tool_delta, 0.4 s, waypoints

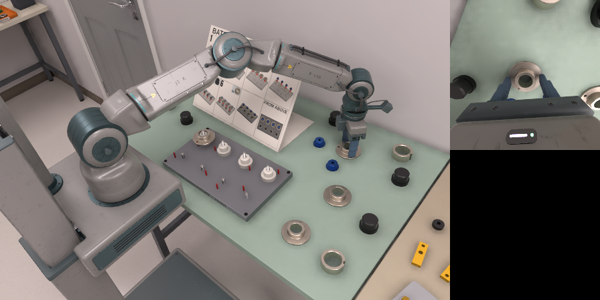R 281 828 853, -1 100 1, 3 1 -100, 60. Base. Camera 850, -8 68 73, 99 12 0

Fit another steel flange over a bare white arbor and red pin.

R500501500500499500473 B500500500
